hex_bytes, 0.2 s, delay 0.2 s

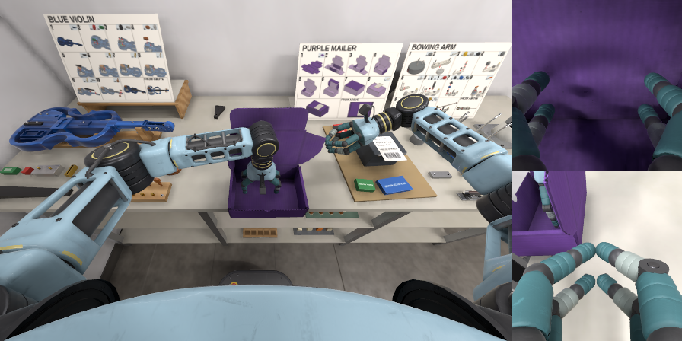R 245 413 391, -85 52 -7, -4 8 100, 0, tips 19 -9 131, 19 7 132, -19 7 132, -19 -9 131. L 16 515 292, 0 100 -1, -100 0 -1, 90, tips 18 53 131, 19 -53 131, -19 -53 131, -19 53 131. Base. Head 0 55. Camera 540, 0 82 57, 100 0 0

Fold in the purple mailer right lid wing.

8037F97FF800800800FFF8008A67A18006F97638006EF75F8008EF76C80380081F80080080032A800800800800800800800800800800800800800800800800800
